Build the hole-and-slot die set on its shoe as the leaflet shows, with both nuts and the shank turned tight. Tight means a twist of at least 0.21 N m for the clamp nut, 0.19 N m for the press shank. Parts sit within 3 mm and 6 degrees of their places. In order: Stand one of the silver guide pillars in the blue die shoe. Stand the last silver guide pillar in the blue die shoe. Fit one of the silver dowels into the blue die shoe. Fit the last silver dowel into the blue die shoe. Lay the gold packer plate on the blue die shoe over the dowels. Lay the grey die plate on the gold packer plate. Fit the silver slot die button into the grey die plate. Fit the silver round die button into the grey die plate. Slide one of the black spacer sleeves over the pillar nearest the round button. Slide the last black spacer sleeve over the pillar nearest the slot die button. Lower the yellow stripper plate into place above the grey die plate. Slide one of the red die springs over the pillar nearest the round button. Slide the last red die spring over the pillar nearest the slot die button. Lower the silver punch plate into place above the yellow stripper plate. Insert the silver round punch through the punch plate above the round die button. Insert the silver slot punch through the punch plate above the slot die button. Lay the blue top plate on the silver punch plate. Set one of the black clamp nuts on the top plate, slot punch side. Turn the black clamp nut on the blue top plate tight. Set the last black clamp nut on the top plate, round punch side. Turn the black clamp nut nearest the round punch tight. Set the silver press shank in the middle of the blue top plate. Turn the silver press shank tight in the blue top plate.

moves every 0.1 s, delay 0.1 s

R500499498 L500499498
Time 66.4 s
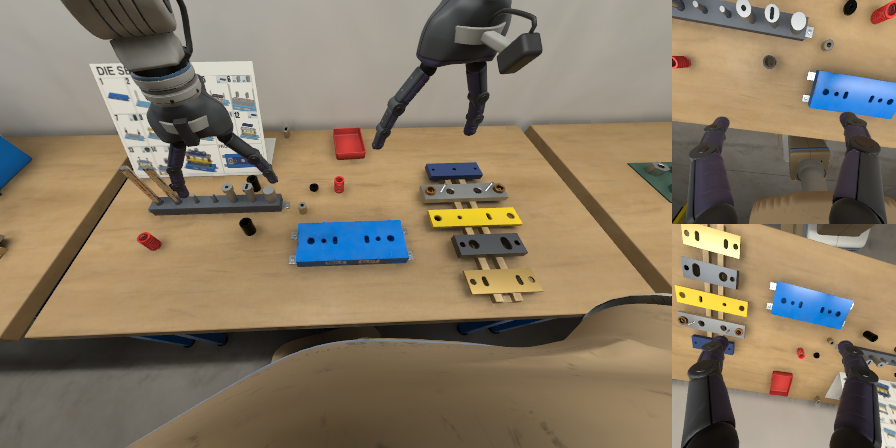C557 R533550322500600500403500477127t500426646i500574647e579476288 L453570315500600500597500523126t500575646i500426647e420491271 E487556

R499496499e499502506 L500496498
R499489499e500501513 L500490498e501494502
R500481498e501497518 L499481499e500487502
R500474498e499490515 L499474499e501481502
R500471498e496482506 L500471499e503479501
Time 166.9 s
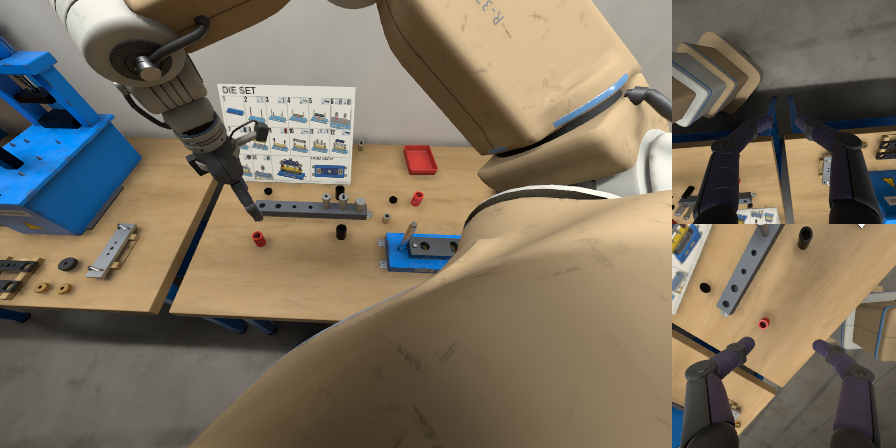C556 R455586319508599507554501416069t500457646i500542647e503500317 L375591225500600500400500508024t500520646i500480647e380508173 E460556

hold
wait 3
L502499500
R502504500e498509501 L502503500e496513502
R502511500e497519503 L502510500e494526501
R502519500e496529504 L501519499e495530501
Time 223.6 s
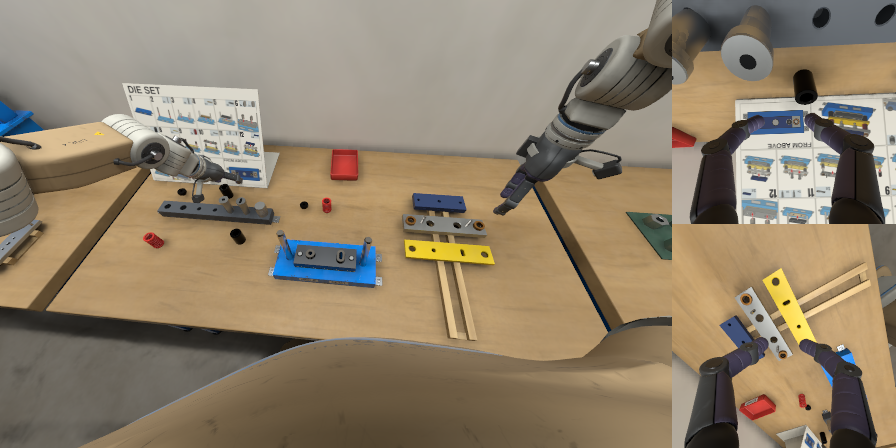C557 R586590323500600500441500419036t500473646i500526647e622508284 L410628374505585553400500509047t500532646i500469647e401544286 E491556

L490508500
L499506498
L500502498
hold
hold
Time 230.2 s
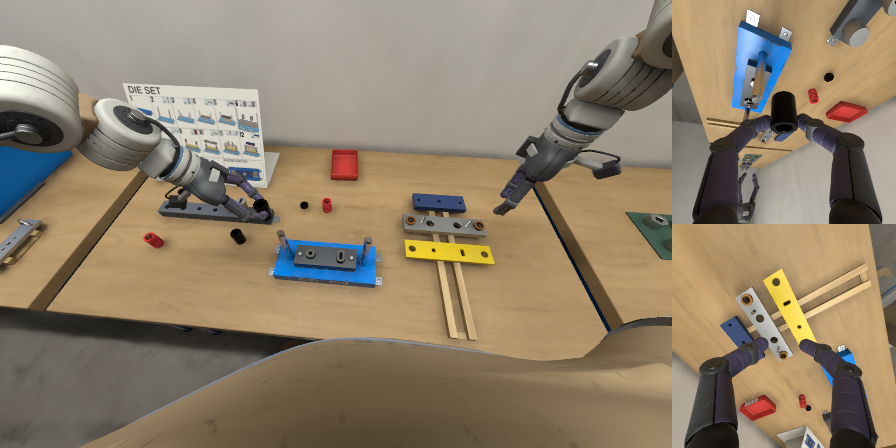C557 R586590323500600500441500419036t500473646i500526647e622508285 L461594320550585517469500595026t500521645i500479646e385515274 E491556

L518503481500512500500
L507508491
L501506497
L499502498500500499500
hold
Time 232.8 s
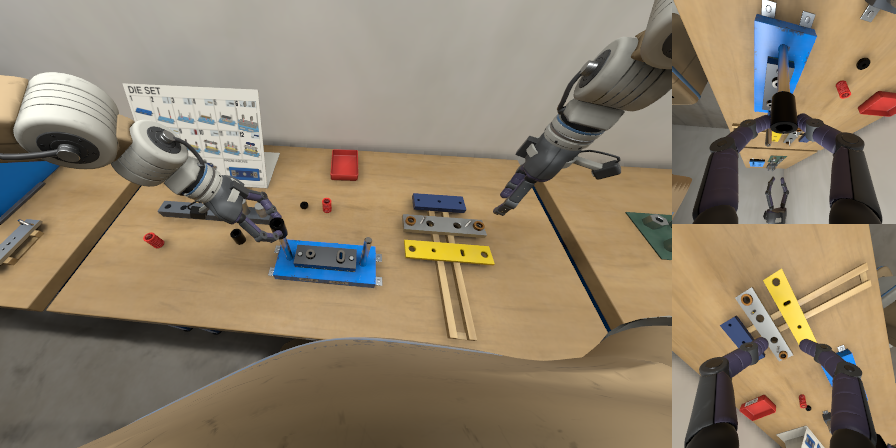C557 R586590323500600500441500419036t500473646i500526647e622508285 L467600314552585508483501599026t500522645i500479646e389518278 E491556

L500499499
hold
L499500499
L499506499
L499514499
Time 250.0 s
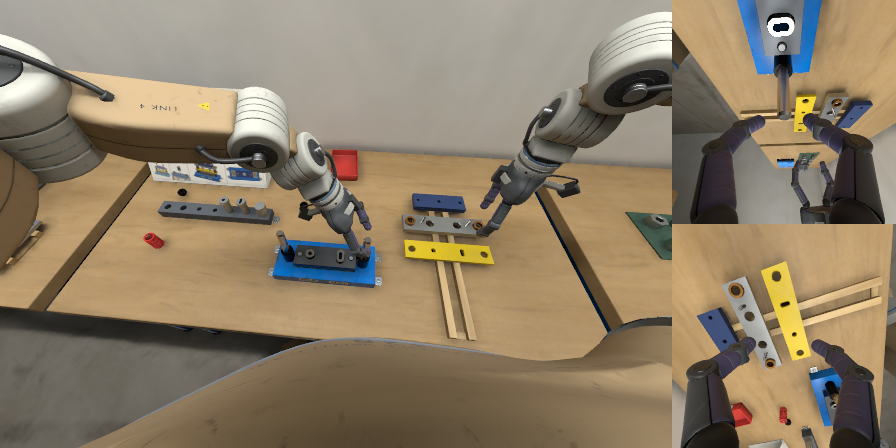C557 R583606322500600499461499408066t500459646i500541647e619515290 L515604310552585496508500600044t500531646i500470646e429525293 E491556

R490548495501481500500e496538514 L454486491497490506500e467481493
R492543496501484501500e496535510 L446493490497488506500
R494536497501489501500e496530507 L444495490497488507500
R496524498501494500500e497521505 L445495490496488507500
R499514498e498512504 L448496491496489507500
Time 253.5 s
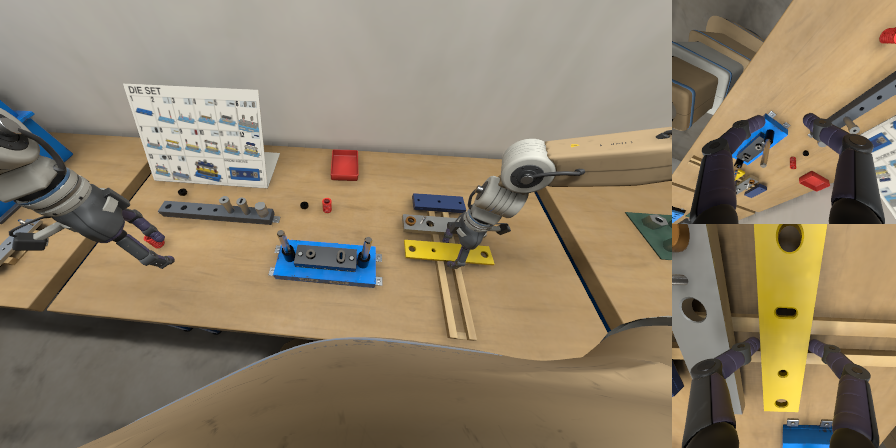C556 R579642320500600500492500400054t500465646i500535647e616539298 L414591295511599504432505574044t500531646i500470646e370509252 E491556

Rt500512498i500481496 L448495492497488507500e492497481
Rt500525492i500463487 L453495492497489507500e494498486
Rt500534486i500452477 L464498494498492506500e498497492
Rt500533487i500453478 L478500496499495504500e501495497
Rt500534487i500451477 L489501497
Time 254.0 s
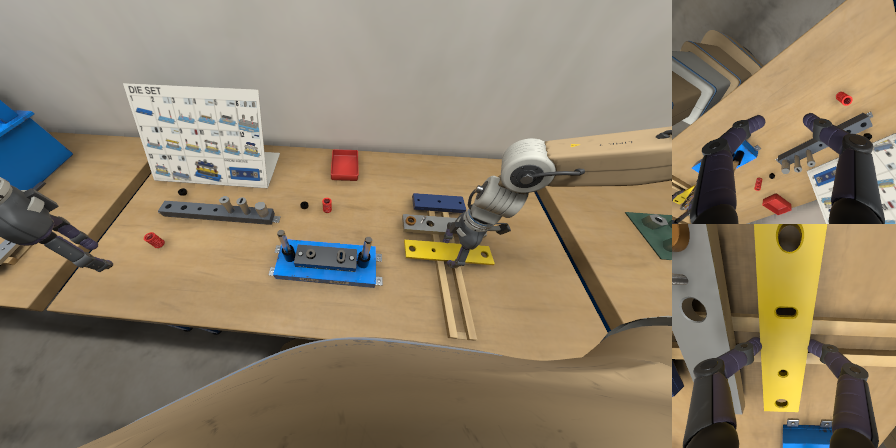C556 R579642320500600500491500400050t500468646i500533646e616539298 L392590291502600501420501560044t500531646i500470646e367508244 E491556

hold
R500494499 L500500499500500501500
R500487499 L501499499
R499473499
R499457499
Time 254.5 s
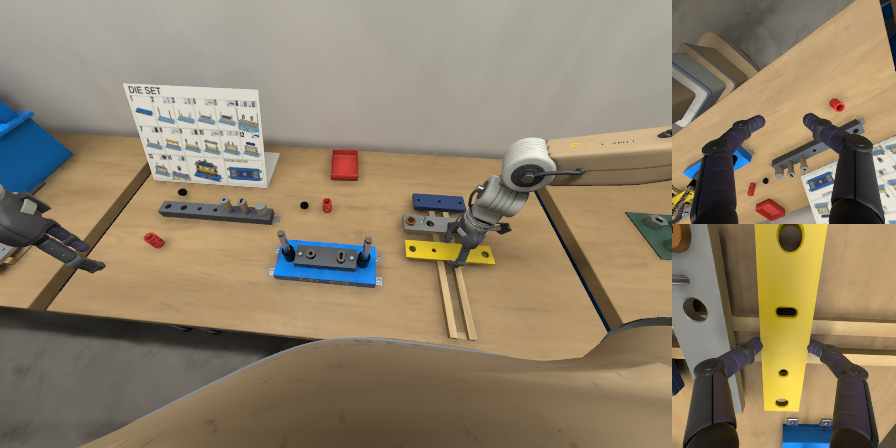C557 R579641320500600500492500400049t500468646i500533646e616538298 L389590291500600500419500559044t500531646i500470646e367508244 E491556

R499444499
R499439500
R497439500e501470494 L499499499
R492440499e495465497
R482446497e484460503
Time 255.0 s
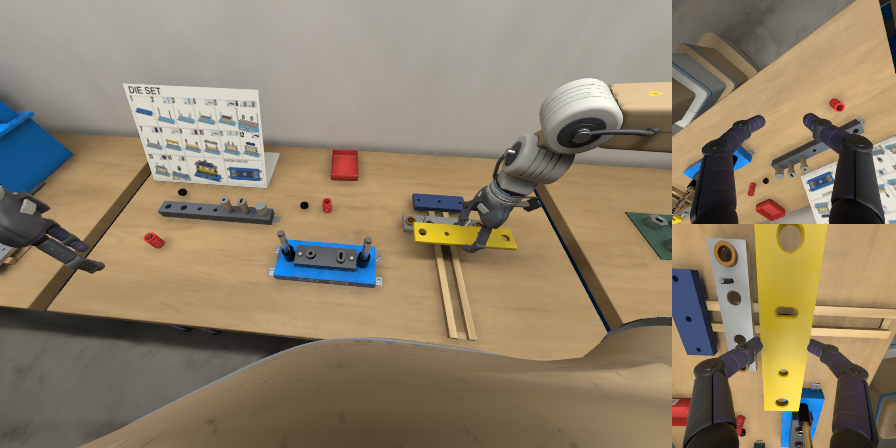C556 R579616320500600501492501400049t500468646i500533646e620526293 L389590291499600500419500559044t500531646i500470646e367508244 E491556

R470454496e477461508
R459465496e468469515
R450475495e460478521
R446487494e455486524
R444496494e451491524
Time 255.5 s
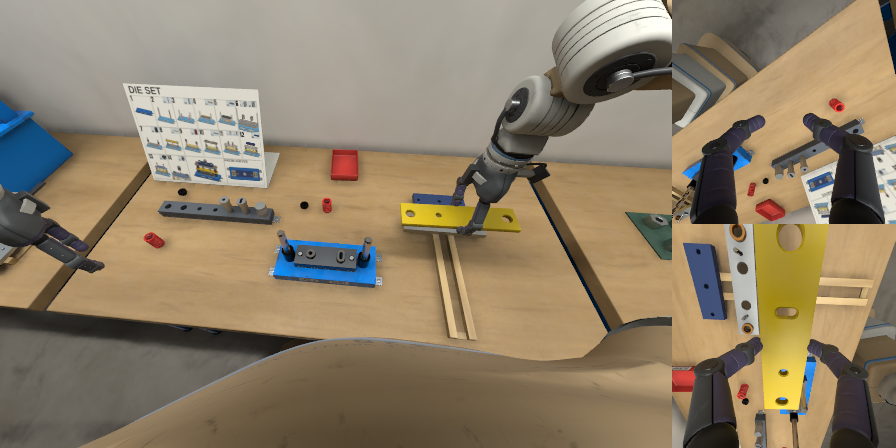C556 R563597319500600501491501400049t500468646i500533646e609510298 L389590291499600500419500559044t500531646i500470646e367508244 E491556

R445499494e450494521
R445498494e449495517
R445497494e448498514
R446497494e448500510
R447497494e449501506
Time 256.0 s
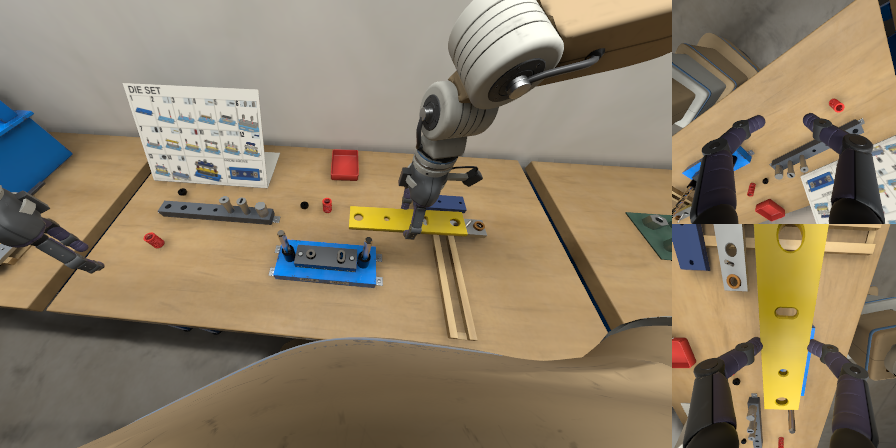C557 R534597316501600500491500400049t500468646i500533646e583507308 L389590291499600500419500559044t500531646i500470646e367508244 E491556

R446498494e448503503
R445497494e447503499
R448497494e448503494
R452499494e452505492
R458504495e458509492
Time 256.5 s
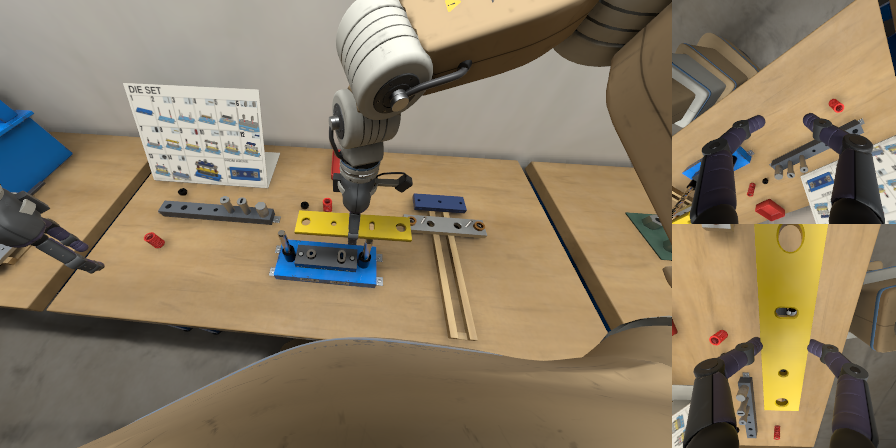C557 R503598313501600500491500400049t500468646i500533646e551509308 L389590291500600500419500559044t500531646i500470646e368508244 E491556

R472507497e470509494
R487509498e484508497
R499506499e495505500
Re499504501
hold
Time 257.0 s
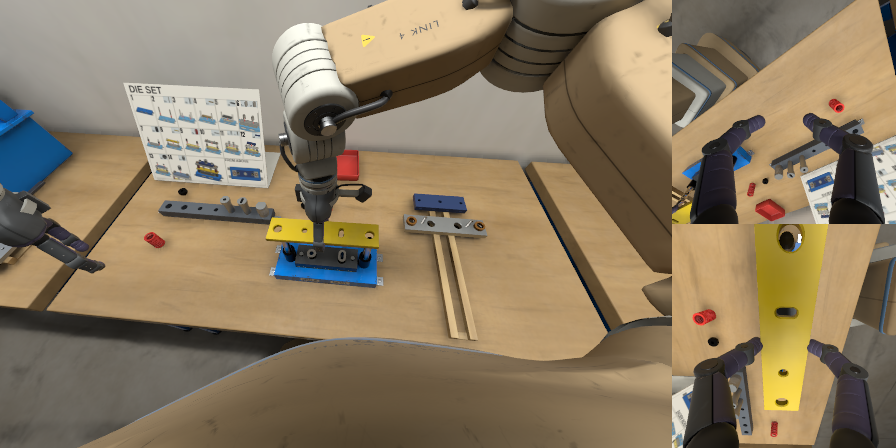C557 R493603312500600500492500400049t500468646i500533646e543512306 L390591291500600500419500559044t500531646i500470646e368508244 E491556

R501496499
hold
hold
hold
R504496500 L503498499
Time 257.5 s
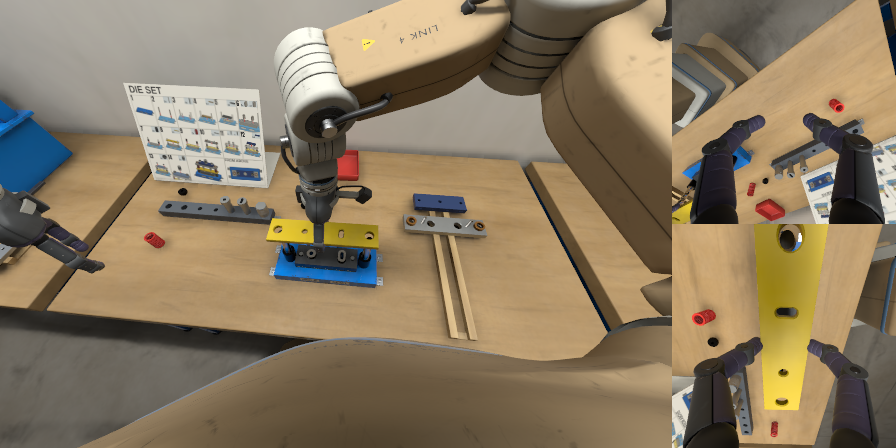C557 R493603312500600500492500400049t500468646i500533646e543513307 L390590291500600500419500559044t500531646i500470646e368508244 E491556

L504498499
R503496499
hold
hold
hold
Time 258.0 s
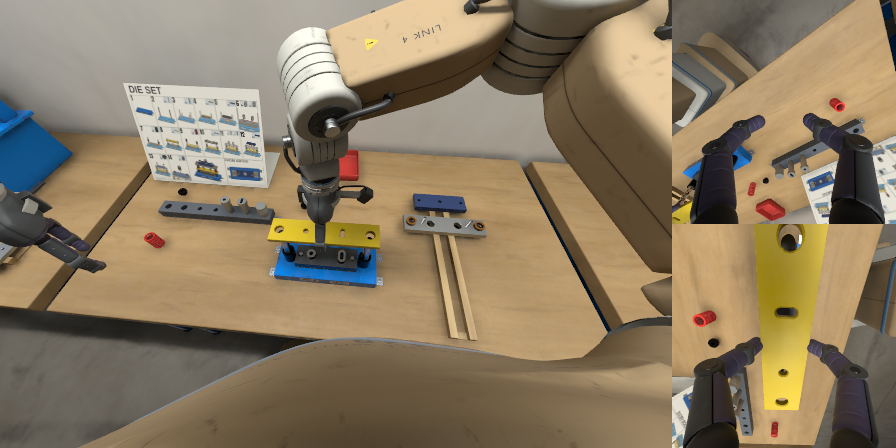C557 R493603312500600500492500400049t500468646i500533646e544513307 L390590291500600500419500559044t500531646i500470646e368507244 E491556

hold
hold
R502499500500500501500
R503502501
R503503501499500501500
R502502499
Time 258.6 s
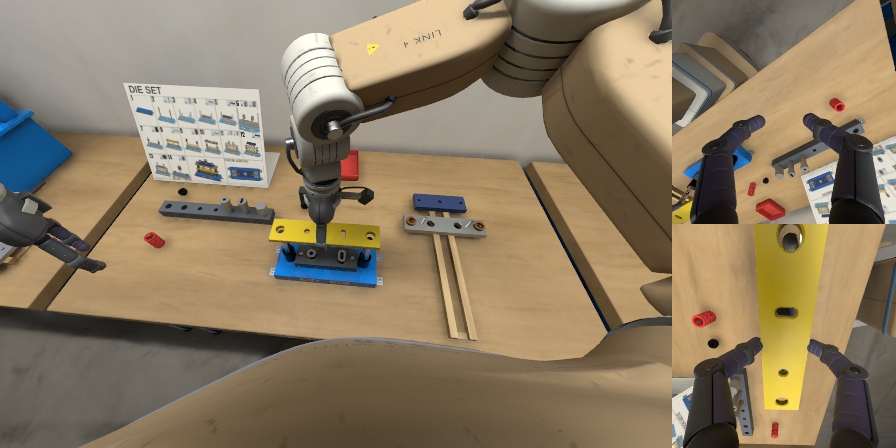C557 R494605313499600500492500400049t500468646i500533646e545514308 L390590291500600500419500559044t500531646i500470646e368507244 E491556

R501502498
R501501498
hold
hold
hold
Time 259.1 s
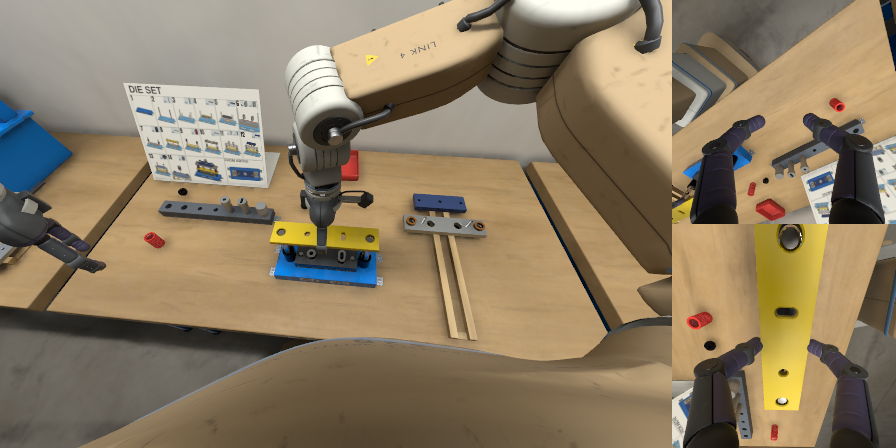C557 R494607312499600499492499400049t500468646i500533646e545516308 L390590291500600500419500559044t500531646i500470646e368507244 E491556

R502502499e497501499
R502509499e496506500
R501517499e494512501
R501521499e495515502
R502522499e495517502
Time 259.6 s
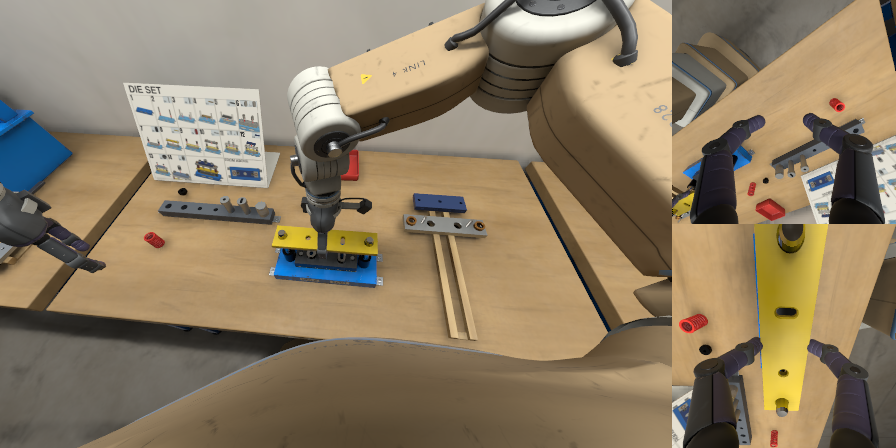C557 R494613312499600499491499400049t500468646i500533646e544518309 L390590291500600500419500559044t500531646i500470646e368507244 E491556

R502522499e496518502
R501519499e494516500
R501517499e494514499
R501512499e497508500
R502506499
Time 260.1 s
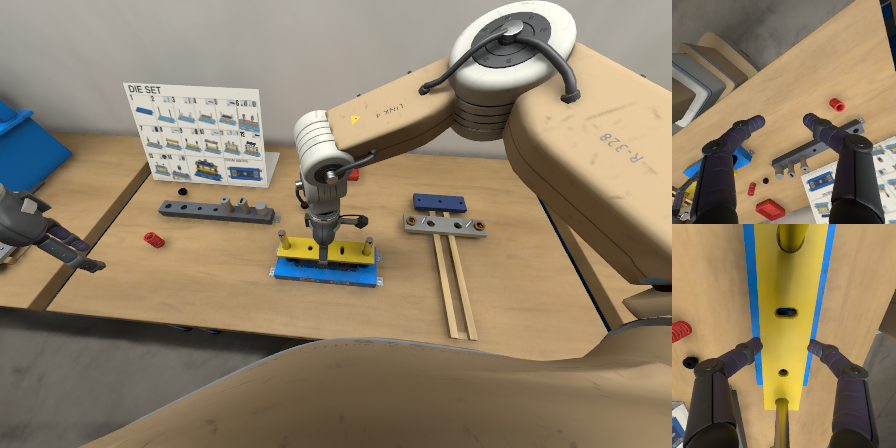C557 R494626312499600499491499400049t500468646i500533646e541528309 L390590291500600500419500559044t500531646i500470646e368507244 E491556

hold
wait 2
R501499499t500526491i500461485
Rt500509498i500486497
Rt500499500i500501500
Rt500497500i500503500
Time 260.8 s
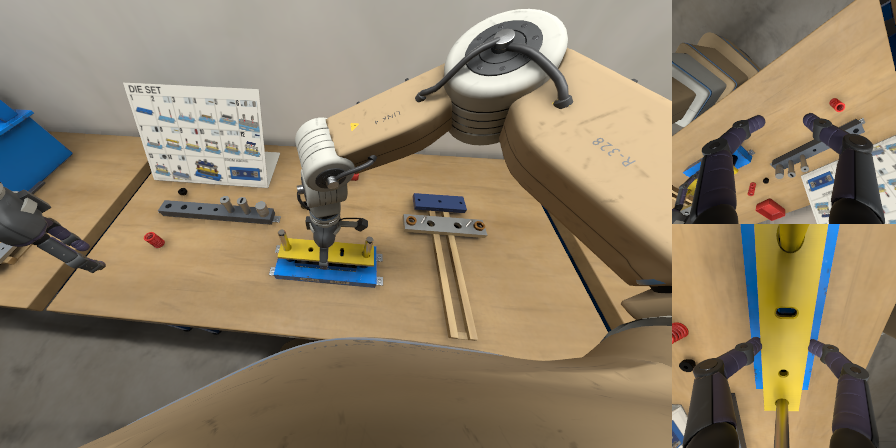C556 R494627313499600500491500400052t500467646i500535647e541528310 L390590291500600500419500559044t500531646i500470646e368507244 E491556

Rt500495500i500504500
Rt500491500i500508500
Ri500506500
Rt500496500i500503500
hold
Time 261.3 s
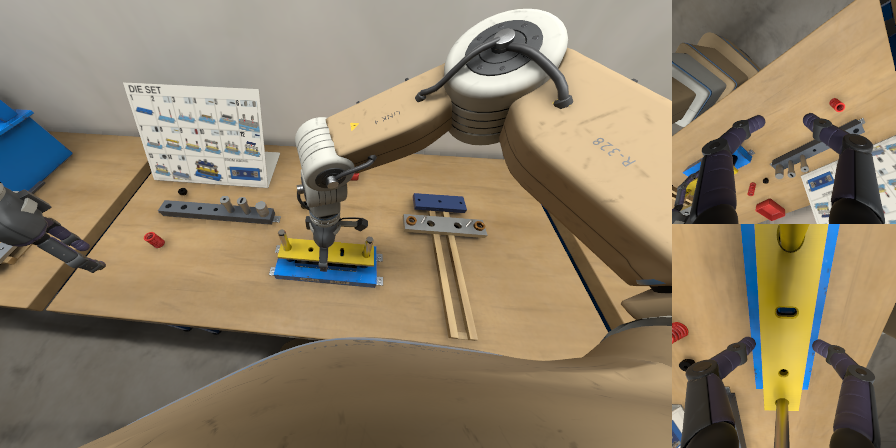C556 R494627313499600500492499400069t500457646i500542647e541528310 L390590291500600500419500559044t500531646i500470646e368507244 E491556

hold
R502491499 L498503504
R502482499 L494510511501499499500
R503468499 L487519520502499499500
R506459500500501500500 L482526528503500498500
R515453501500503500500 L479531533504500498500
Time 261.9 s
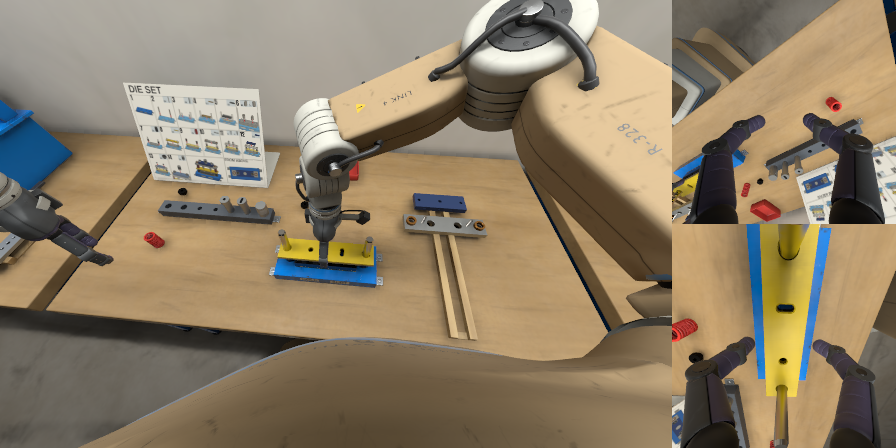C556 R494618313499600500491500400069t500457646i500542647e543524310 L386596297501600501419500558044t500531646i500470646e368509247 E491556

R525454502500504500500 L478533535504500498500e503525523
R536462502500506500500 L479532535505499499500e503531523
R546470504500507499500 L479533535505499499500e507533526
R552480504499508499500 L479533535505499499500e511528526
R555487504499509499500 L479533534505500498500e515531528
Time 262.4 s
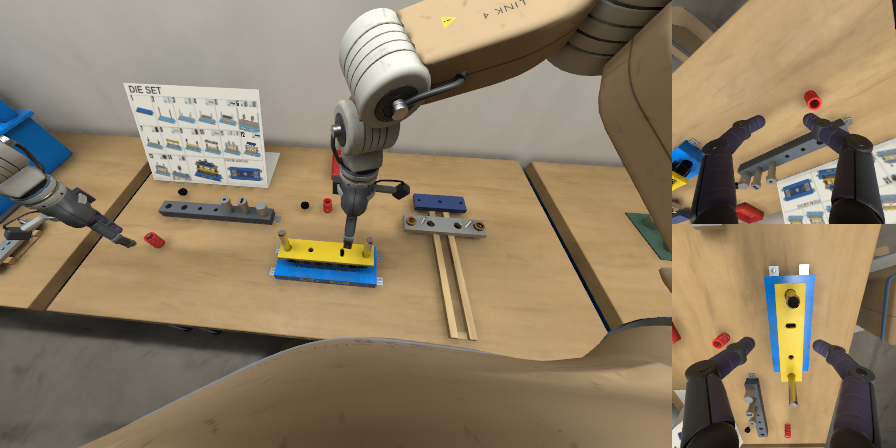C556 R511599315498600501482501402069t500457646i500542647e559510310 L375614315505600506418501557044t500531646i500470646e370522259 E491556

R555492504499509499500 L482531528504500499500
R555492505499509499500 L487528521503500499500
R556493505499509499500e547491488 L492522512503500500500
R553493504500509499500e541487484 L498515505
R533495501e524491489
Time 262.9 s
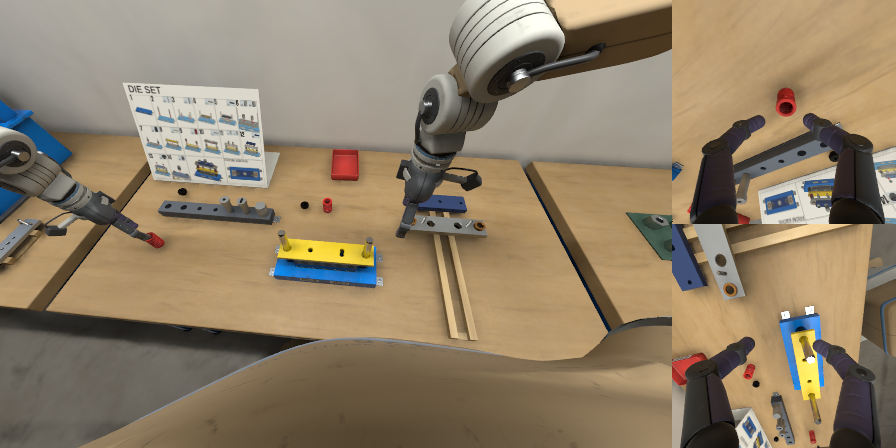C557 R538596317499600500467500406069t500457646i500542647e586507307 L367629327508599510418501558044t500531646i500470646e378535270 E491556

R513497499 L501501499
hold
hold
hold
hold
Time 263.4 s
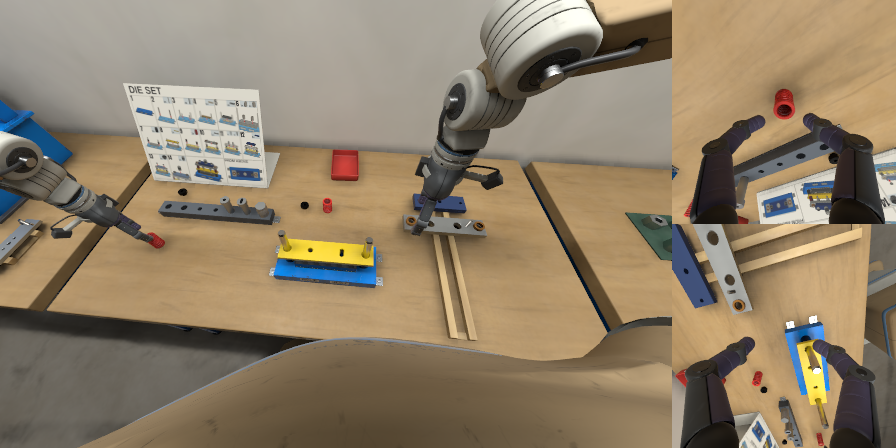C557 R544595318500600501464500407069t500457646i500542647e593504304 L367631327508599511418500557044t500531646i500470646e378537271 E491556

L502497498
hold
hold
hold
R522496502500504500500
R540494503500507500500
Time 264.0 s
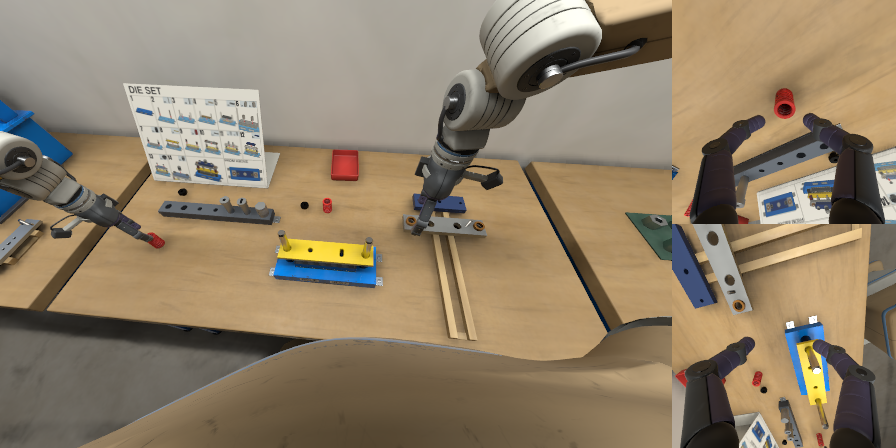C557 R544595318500600501464500407069t500457646i500542647e592504304 L367630327508599512418500557044t500531646i500470646e378537271 E491556

R535495502
R515498500500502500500
R502499499
hold
hold
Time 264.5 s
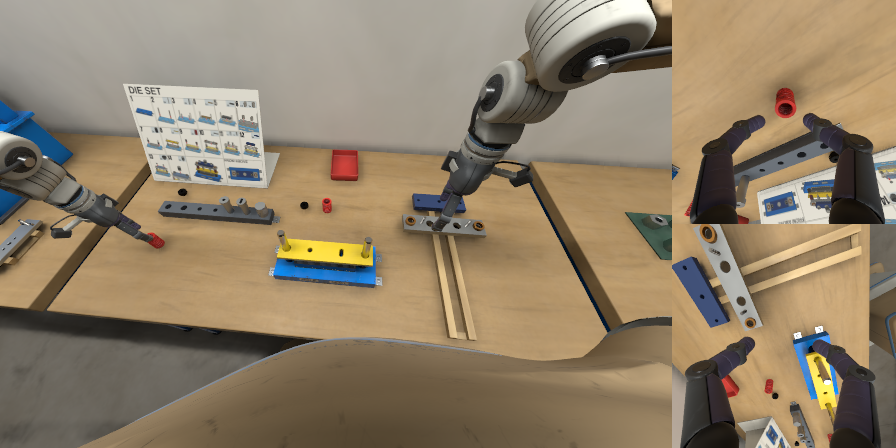C557 R555594319499600500458500409069t500457646i500542647e602505300 L367630327508599512418500557044t500531646i500470646e378537271 E491556

hold
hold
hold
R500499499
hold
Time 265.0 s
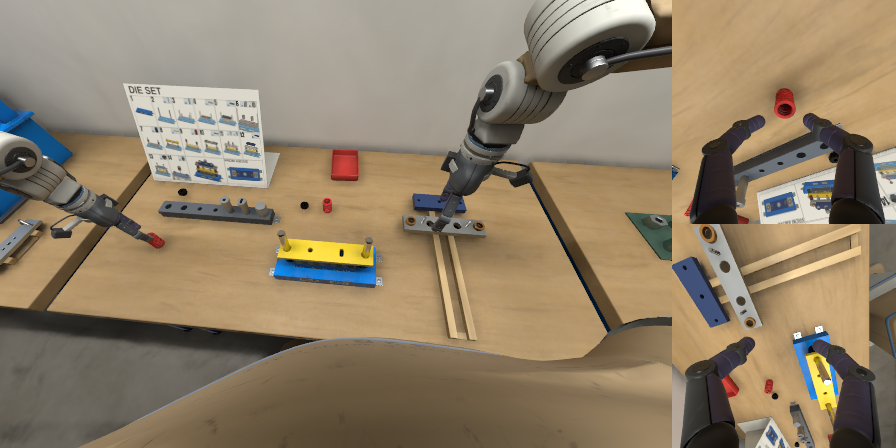C557 R555594319500600500458500409069t500457646i500542647e602505300 L367630327508599512418500557044t500531646i500470646e378537271 E491556

hold
hold
R522496501500504500500 L501503499
R544493503500507500500 L500509500
R555492504500509500500e537503474 L501514500
R555493504500509500500e528499474 L502516499500500500500
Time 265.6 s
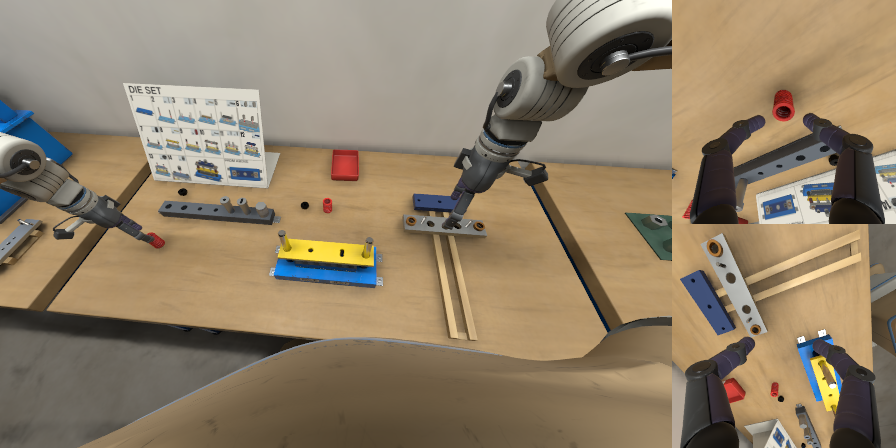C557 R563592320500600500453500412069t500457646i500542647e609506296 L367633328508599511418500557044t500531646i500470646e379538271 E491556

R549493504500508499500e523499477 L501514498
R539493503500506499500 L500510498
R524495501500504499500 L500505499
R509498500
hold
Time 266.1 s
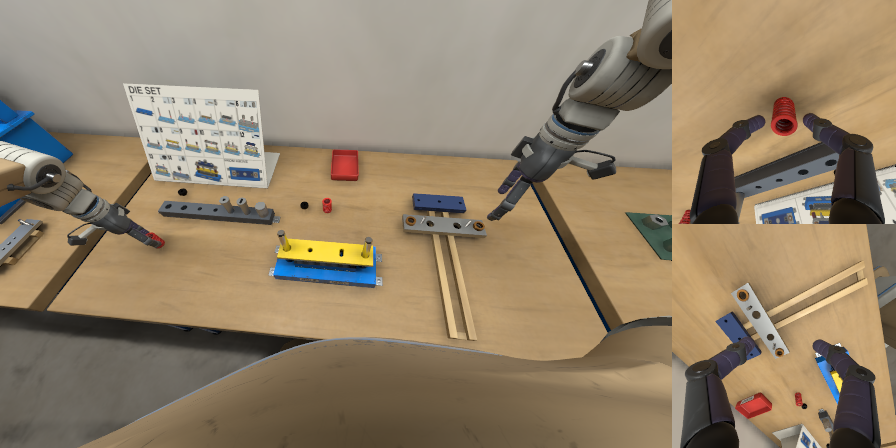C557 R584590322499600500443499418069t500457646i500542647e621508285 L366639328508599511418500557044t500531646i500470646e381543273 E491556

hold
hold
hold
L500499498
R499498499
hold
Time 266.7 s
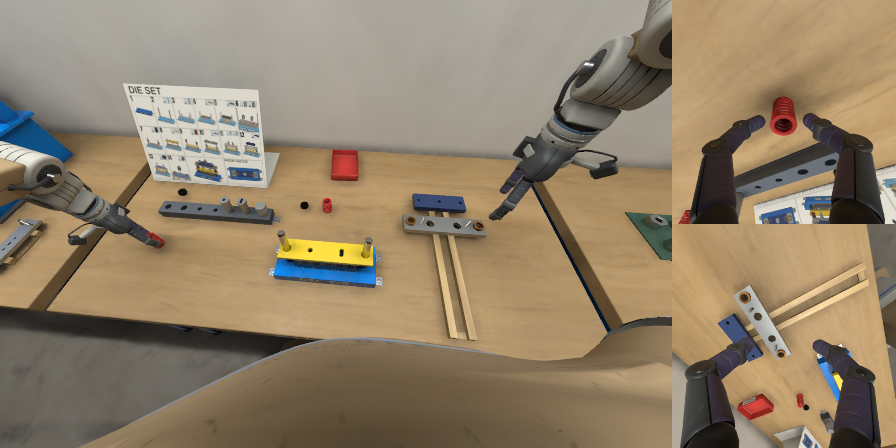C557 R585590323500600500442500418069t500457646i500542647e621508285 L366639328508599511418500557044t500531646i500470646e381544273 E491556

hold
hold
R504501499 Lt500496500i500505500
R507502500500501500500
R506501499 Lt500496500
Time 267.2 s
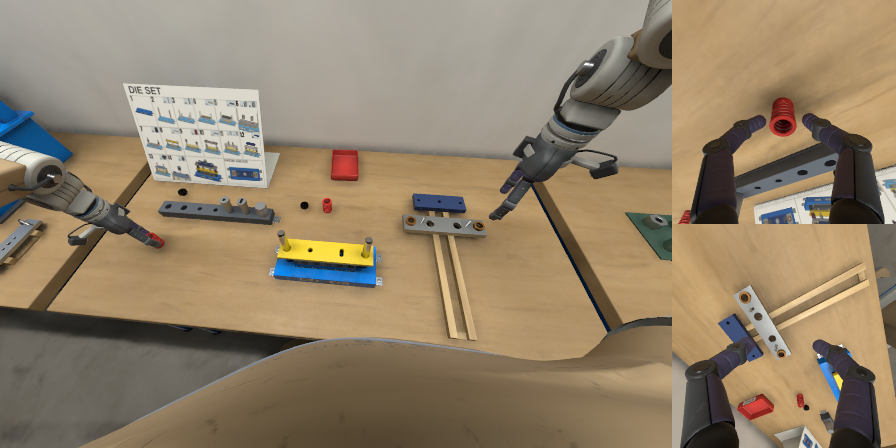C557 R585590323500600500442500418069t500457646i500542647e621508285 L366639328508599511418500557040t500528646i500472646e381544273 E491556

Lt500496500i500505500
hold
Lt500496500i500504500
Lt500496500i500505500
Li500500501
R500499499 Lt500499500i500504499
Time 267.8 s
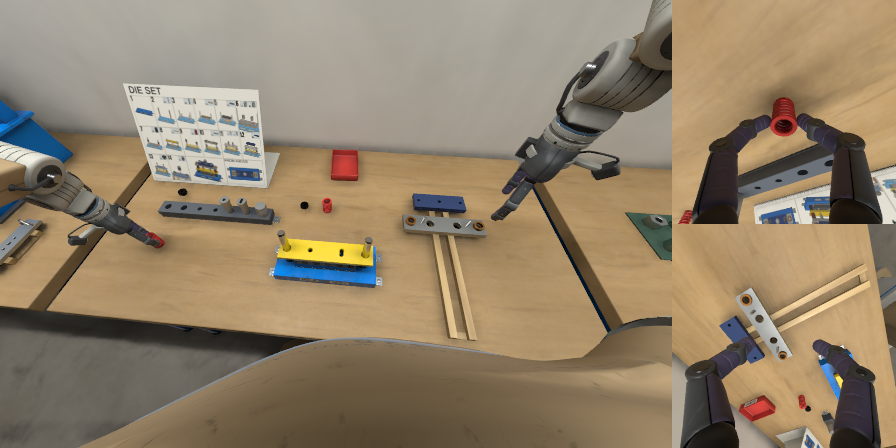C557 R586590323500600500442500419069t500457646i500542647e622508285 L366639328508599511418500557028t500522646i500478647e381544273 E491556

Lt500494498i500512496
Lt500489496i500519492
L500497498t500488496i500519493
L501491498t500487495i500519493
L503482497
L514472496
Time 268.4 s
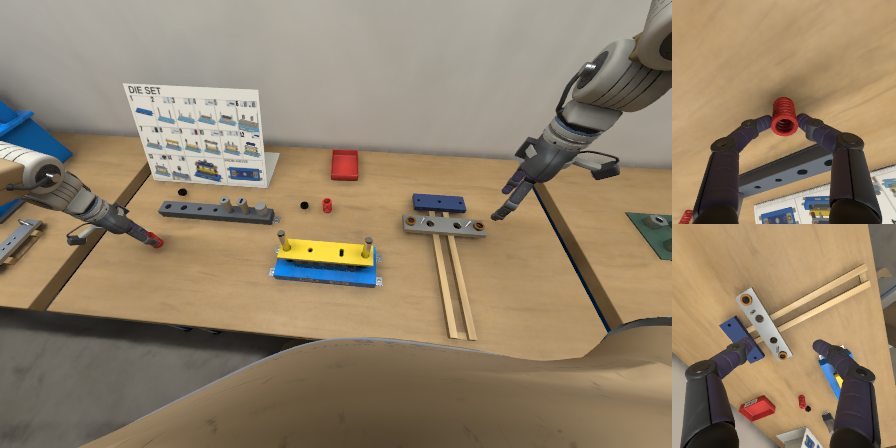C557 R586590323500600500442500419069t500457646i500542647e622508285 L366638328508599511418500557025t500522645i500480646e380543273 E491556

L528467494t500487496
L540470493
L548475492
L552478492
L553478491
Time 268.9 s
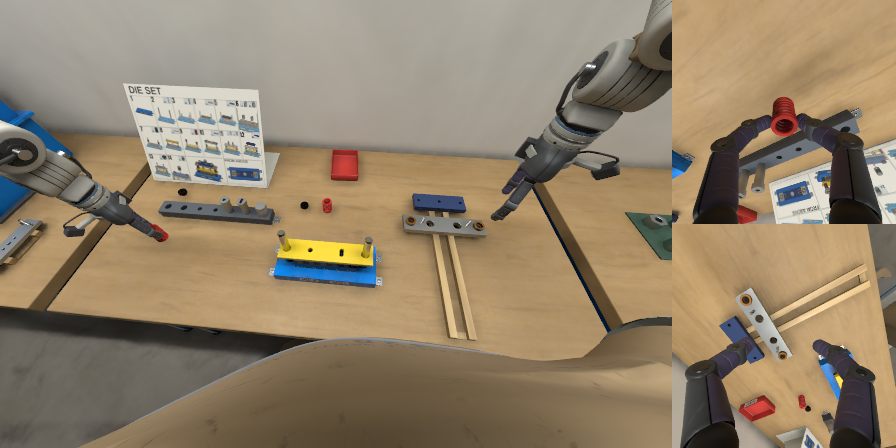C556 R586590323500600500442500419069t500457646i500542647e622508285 L381625326507599512418499557025t500521646i500480646e375533267 E491556

L553479491
L554479491
L553479491
L553479492e519486517
L553479492e521486518
